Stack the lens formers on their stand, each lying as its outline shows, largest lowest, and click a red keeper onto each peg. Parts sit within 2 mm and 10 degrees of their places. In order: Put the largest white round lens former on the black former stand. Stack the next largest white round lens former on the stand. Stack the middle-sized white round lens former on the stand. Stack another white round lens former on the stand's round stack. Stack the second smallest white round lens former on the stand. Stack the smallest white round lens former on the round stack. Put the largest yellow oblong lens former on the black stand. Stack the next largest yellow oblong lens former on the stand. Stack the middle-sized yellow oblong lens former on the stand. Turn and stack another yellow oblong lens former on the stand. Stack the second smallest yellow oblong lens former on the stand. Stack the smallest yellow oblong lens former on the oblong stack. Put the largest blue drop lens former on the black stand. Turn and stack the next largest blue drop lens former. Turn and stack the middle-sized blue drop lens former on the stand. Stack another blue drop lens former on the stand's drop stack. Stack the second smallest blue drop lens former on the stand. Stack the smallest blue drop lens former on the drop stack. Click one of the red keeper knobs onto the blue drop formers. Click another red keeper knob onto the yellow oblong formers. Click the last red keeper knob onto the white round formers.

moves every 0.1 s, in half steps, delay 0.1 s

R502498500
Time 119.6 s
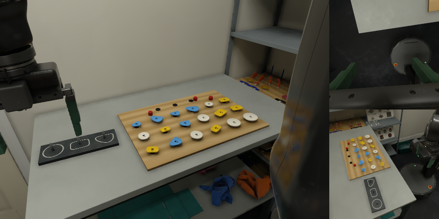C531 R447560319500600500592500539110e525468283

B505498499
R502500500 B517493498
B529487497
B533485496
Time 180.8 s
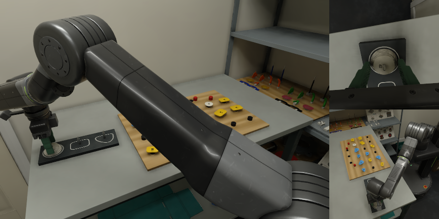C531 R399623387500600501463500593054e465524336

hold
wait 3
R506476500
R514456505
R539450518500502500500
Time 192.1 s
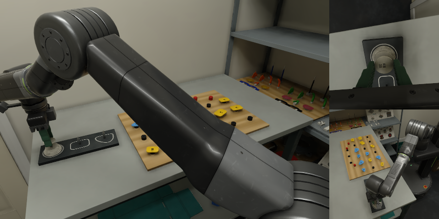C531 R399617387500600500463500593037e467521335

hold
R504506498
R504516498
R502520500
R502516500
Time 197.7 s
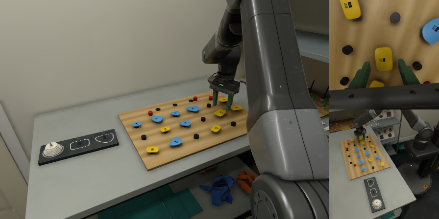C531 R560618443500600500429500570055e547501372

R498510496
R498522496
R498524498
R498518498500498498500
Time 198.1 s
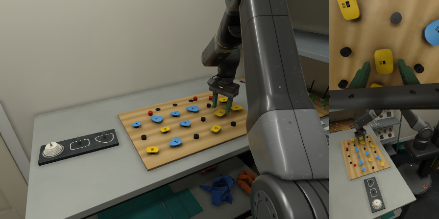C531 R560622443500600500429500570055e547502373

R498512498
R498508498500500500500
hold
R500500498
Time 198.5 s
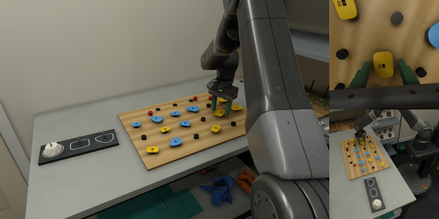C531 R559624443500600500428500570055e547504375

R500498498500500500479
hold
hold
hold
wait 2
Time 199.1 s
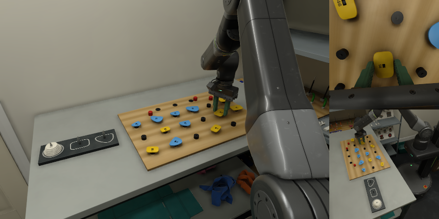C531 R560624443500600500428500570038e547504375

hold
R498488498500500500495
R498476498
R494460498
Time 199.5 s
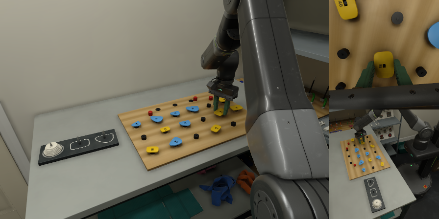C531 R559622443500600500428500570038e547503374

R490452495
R482464491
R477482489
R482494493
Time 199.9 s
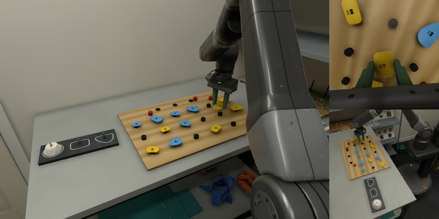C531 R557615442500600500428500570038e546499371

hold
hold
hold
hold
R480494491
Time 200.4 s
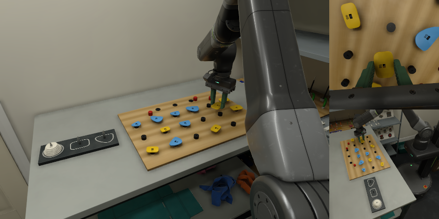C531 R555615442500600500428500570038e545498370

R459490484500502500500
R435488474500504500500
R420490469500506500500
R408494465500508500500
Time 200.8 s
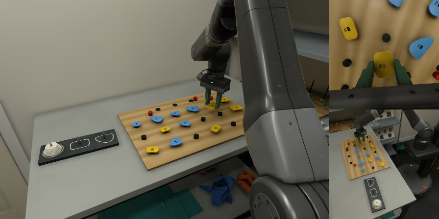C531 R545613438500600500430500571038e538495366

R404496465500508500500
R402498464500508500500
R402500464500510502500
R404498465500510502500
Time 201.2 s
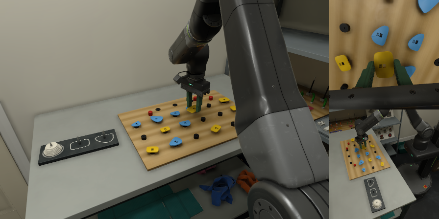C531 R526613432501600500434501575038e530493362

R404498463500510500500
R404498463500510500500
R404498465500510502500
R404498465500512502500
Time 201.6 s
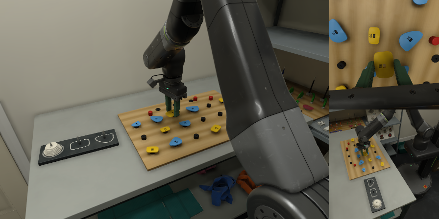C531 R501613423501600500441500581038e517493355

R404500465500512500500
R404500465500510500500
R404498465500510502500
R404498465500512502500
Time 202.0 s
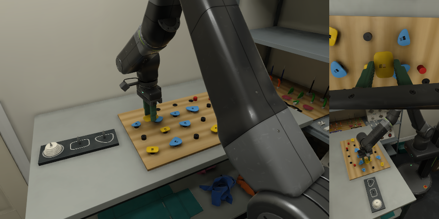C531 R480613416501600500448500586038e506494351

R406500465500512502500
R406498465500510502500
R404498465500508500500
R404498465500508500500
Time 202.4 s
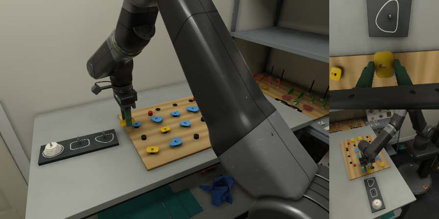C531 R461613409500600500455500589038e498497347

R406498465500508502500
R406498465500508502500
R406500465500506502500
R414504467500504500500
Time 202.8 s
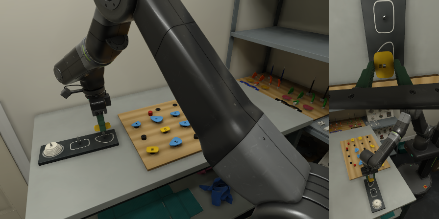C531 R439613402500600500461500592038e487502343

R423508472
R445514479
R469516488
R486508495
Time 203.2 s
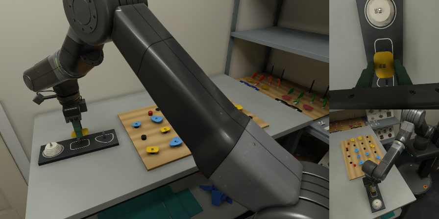C531 R421616396501600500462500593038e477510340

hold
hold
hold
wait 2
R506498500
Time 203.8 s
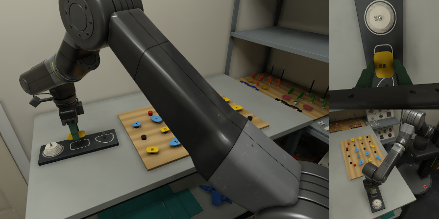C531 R420617396500600500462500593038e477511340

hold
hold
hold
R504506498
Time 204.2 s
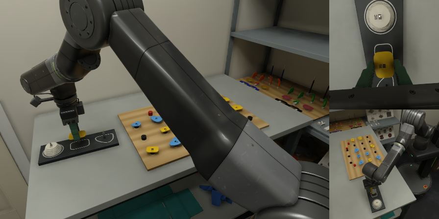C531 R420617396500600500462500593038e477510340

R504514498500502502500
R504518500
R502518500
R502518500
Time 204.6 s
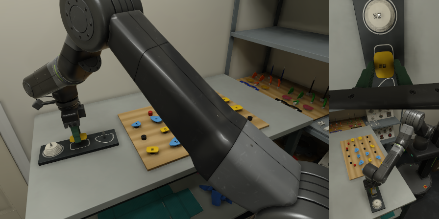C531 R420621396500600500463500593038e476512341

R502522498
R504526498
R504524500
R504514500
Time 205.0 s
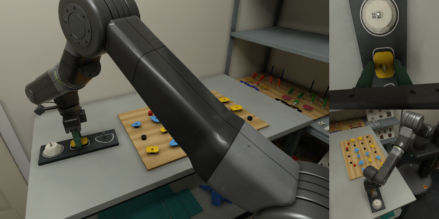C531 R420626396499600500463500593038e475514341

R504508500500500500514
R504504500500500498513
hold
R502500500500500500500
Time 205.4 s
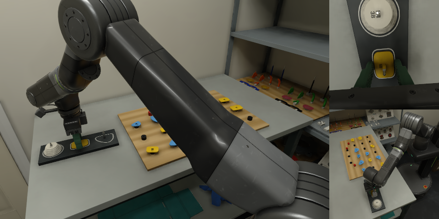C531 R420627396500600500463500593052e474515342

R502498498
hold
hold
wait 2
R502478500
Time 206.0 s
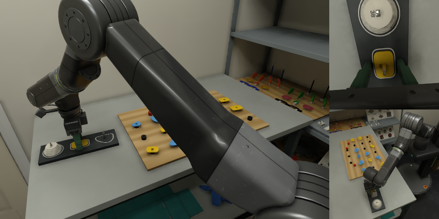C531 R421627396500600500463500593051e474515342

R506456500
R524438507
R545436515500500500505
R571456524
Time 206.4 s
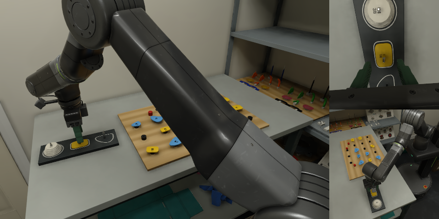C531 R425616398500600500463500593051e480508341

R590482531
R598496536500502500500
R598498536500502500497
R600498536
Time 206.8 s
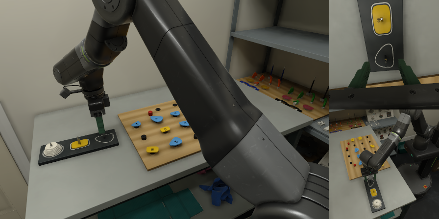C531 R443614404500600500464500593056e488502343

R600500536
R598500536500502500500
R598500534
R600498536
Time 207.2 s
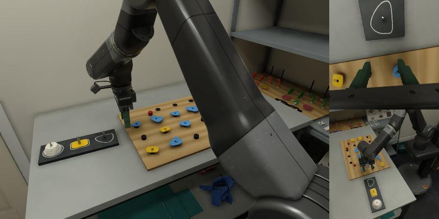C531 R468614413499600500465500594053e502496350

R600498536502502498500
R598498536
R598500534500502500500
R600502534
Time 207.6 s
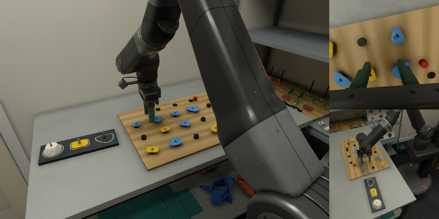C531 R487614420500600500465500594053e509494353

R598500536
R598498536502502498500
R598498534
R598500534500502500500
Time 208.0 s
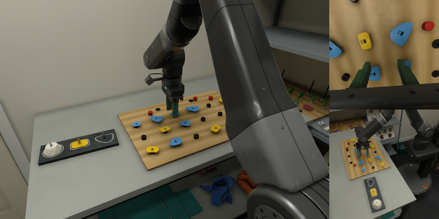C531 R509614427500600500467500594053e520494359

R598500536
R598500536
R596500533500502498500
R596500533
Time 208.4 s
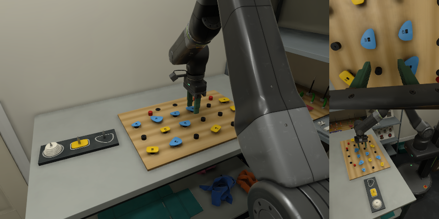C531 R533615436499600500468500595053e534496366

R598498536
R598500534
R596500533502502500500
R596502533
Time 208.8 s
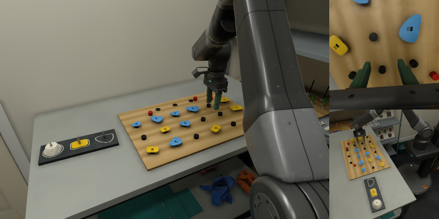C531 R555615444499600500469500595053e545499371

R596504533
R588508533
R579512528500502498500
R559512519
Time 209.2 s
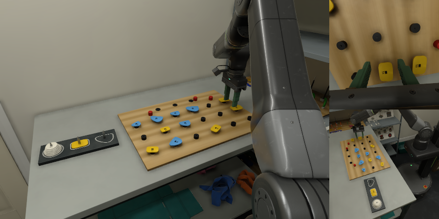C531 R575617451500600500469500595053e555506377

R539508512
R518502505
hold
hold
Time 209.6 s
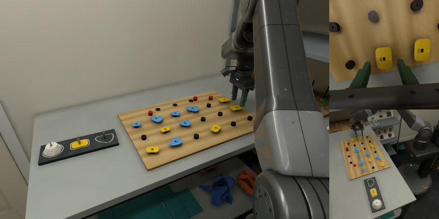C531 R581618453500600500470500595053e558509379

hold
hold
R496498496
hold
R496498498
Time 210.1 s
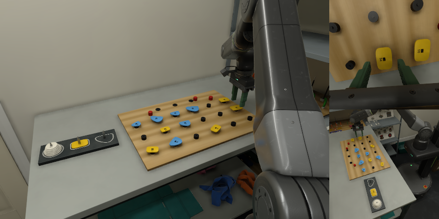C531 R580618453500600500470500595053e558508379

R498498498
hold
hold
R498510498500498500500
R498522498
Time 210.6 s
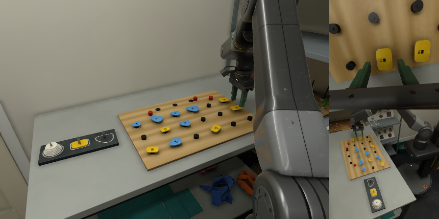C531 R580618453500600500470500595053e558509379

R498524498
R500520498
R500512498
R500506498
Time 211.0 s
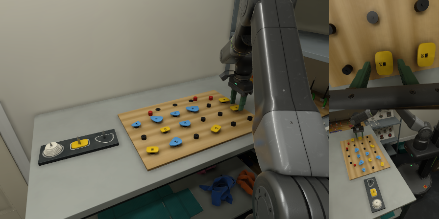C531 R580624453500600500469500595053e558511381

R498502498
hold
R498498498500500500478
R500498498
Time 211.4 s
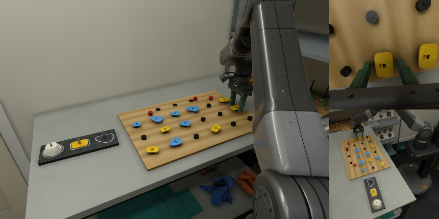C531 R580625453500600500469500595053e558512381

hold
hold
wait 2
R498496498
R498488498500500500495
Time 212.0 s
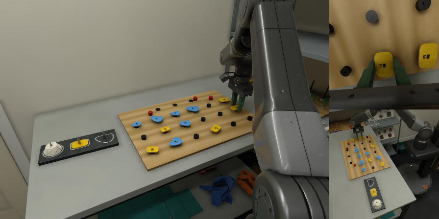C531 R580625453500600500469500595035e558512381

R498476498
R496460496
R490452493
R480464491
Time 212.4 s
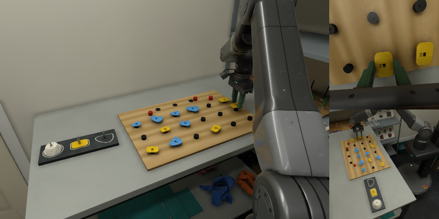C531 R579618453500600500469500595035e557508378

R476482491
R482494493
R492496496
hold
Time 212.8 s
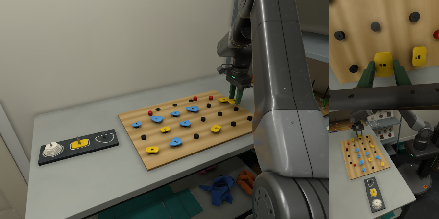C531 R576615452500600500469500595035e555506377

hold
R481494489
R455490481
R429488472
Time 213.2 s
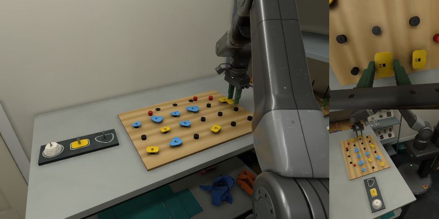C531 R573614450500600500469500595035e555505376

R412492465500498500500
R402494462
R398498460
R398498460500498500500
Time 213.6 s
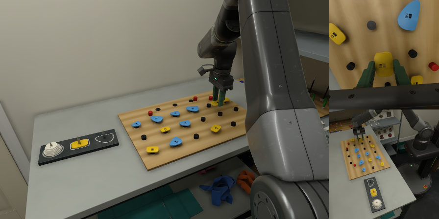C531 R550613442500600500468500595035e542498369

R398498460
R396498460
R396498460500498502500
R398498458
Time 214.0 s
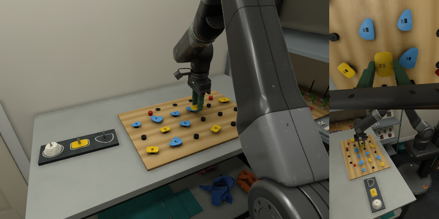C531 R527613434500600500467500594035e530494363

R398498460
R398498460500498500500
R398498460
R398498460500498502500
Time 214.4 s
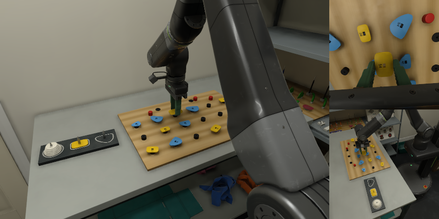C531 R507613427501600500466500594035e522493359

R398498460500498502500
R400500460
R400500460500498500500
R398498462
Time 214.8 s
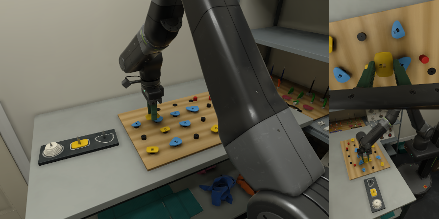C531 R481613417500600500465500594035e508494352

R398498460500498502500
R400498460500498502500
R400498460
R400500462
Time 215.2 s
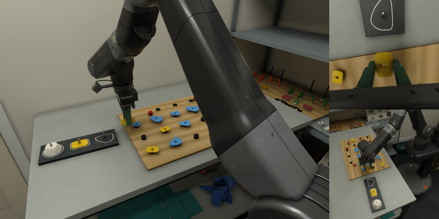C531 R461613410500600500464500593035e500496348

R400500462500498500500
R400498460
R400498460500498502500
R406502463
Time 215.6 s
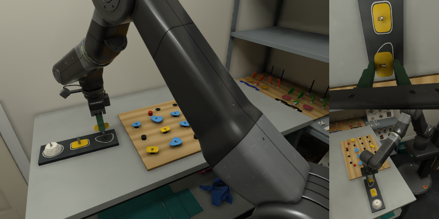C531 R435613401501600500462500593035e486503342

R416508467
R439514477
R465516486
R486508493
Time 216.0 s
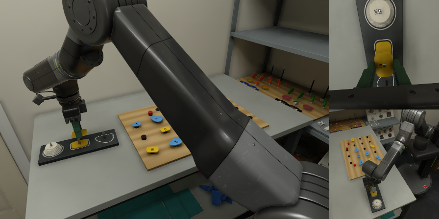C531 R421616396500600500462500593035e479509340

hold
R502498498
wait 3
R504498500
R506498502
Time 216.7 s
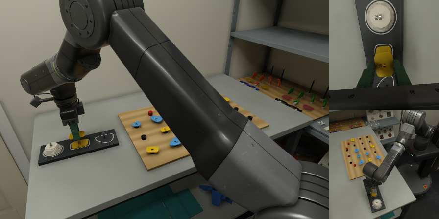C531 R420617396500600500462500593035e477510340

hold
hold
hold
R502504498
R502512498
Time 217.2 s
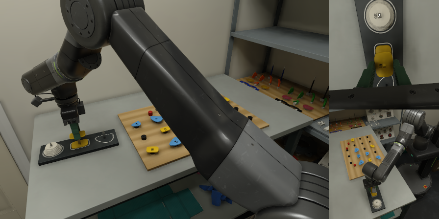C531 R421617396500600500462500593035e477510340

R502518498500502500500
R502516500
R502516500500500500500
R502520498
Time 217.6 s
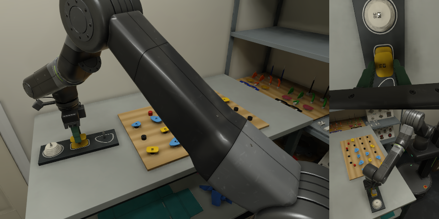C531 R421621396500600500463500593035e476512341

R504522498
R502520500
R502514500
R504506500500500500514
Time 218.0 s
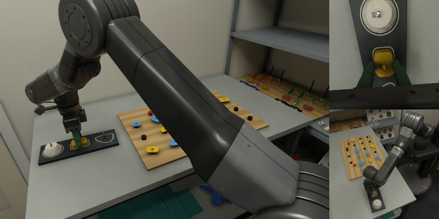C531 R420626396500600500463500593035e475515342

R504500498500500500512
hold
hold
R502498500
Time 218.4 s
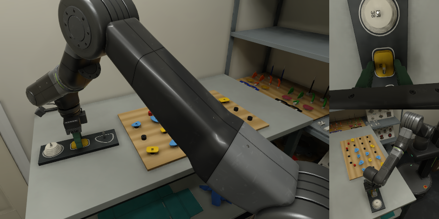C531 R421626396500600500463500593049e475515342

hold
hold
R502498498
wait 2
R502476500
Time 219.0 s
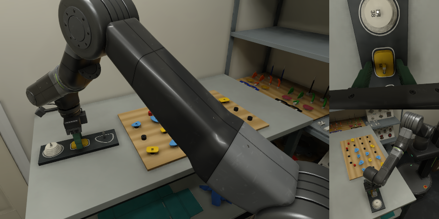C531 R421626396500600500463500593047e475515342

R506454502
R529440514
R557442527500500500503
R580462539
